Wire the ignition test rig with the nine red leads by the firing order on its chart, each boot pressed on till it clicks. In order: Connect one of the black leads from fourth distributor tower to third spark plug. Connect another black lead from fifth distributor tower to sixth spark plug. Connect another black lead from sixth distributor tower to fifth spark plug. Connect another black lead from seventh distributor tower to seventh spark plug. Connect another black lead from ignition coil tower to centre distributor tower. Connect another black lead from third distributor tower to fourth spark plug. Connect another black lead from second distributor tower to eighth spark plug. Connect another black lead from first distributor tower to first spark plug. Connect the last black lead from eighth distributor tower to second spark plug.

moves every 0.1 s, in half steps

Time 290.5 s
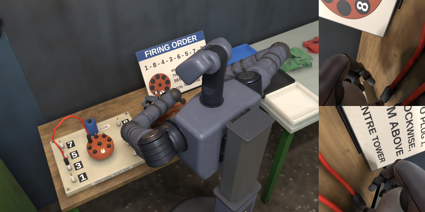C544 R571791592551582526454500589016t515525624i515569625m506543574r490541566l478540559e624706544 L466791540442577471545500411016t515475624i516431625m507457574r490460566l479461559e455746469

hold
hold
hold
R499508497501502498500 L500508500
R501516496 L499516502
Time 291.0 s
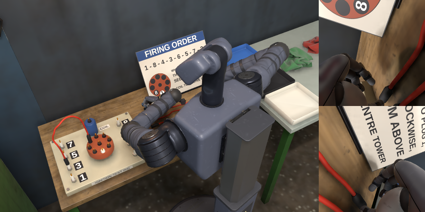C544 R570792592551582526455500589016t515525624i515569625m506543574r490541566l478540559e623706544 L466792540442577471545500411016t515475624i516431625m507457574r490460566l479461559e455746469

R501522498500502500500 L502524501500502500500
R503526499 L502526501
R503522499 L500522500
R499512497e491500506 L500514500
R498504499 L498508499
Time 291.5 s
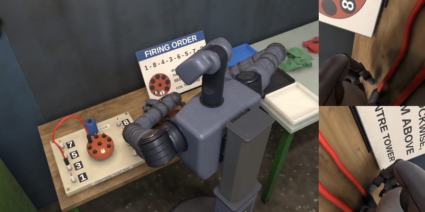C544 R571797592552582526456500590016t515525624i515569625m506543574r490541566l478540559e620708546 L466797541442576472544500410016t515475624i516431625m507457574r490460566l479461559e457748468

hold
hold
Lt500495499i500505499m500499499r500500499
Lt501491498i501509498m500500497r500500497l501500497
Rt500505500i500495500 Lt502480494i503519494m500500497
R501500498 L503500499t504469488i505530487m500500497r500500497
